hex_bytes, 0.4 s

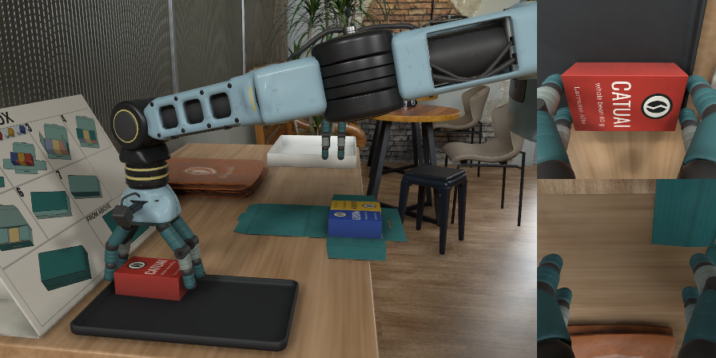R 160 247 1228, 0 100 0, -15 0 -99, 112, tips 19 -67 131, 19 66 131, -19 66 131, -19 -66 131. L -172 321 690, 0 100 0, -98 0 22, 109, tips 19 62 132, 19 -63 131, -19 -64 132, -19 63 132. Base. Camera 354, 0 25 97, 100 1 0

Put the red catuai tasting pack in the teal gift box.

80080080080080080000080080080080080080080080080080080080080880371080080080040B8007E482380085B82D80084A82F8007B082F800800800
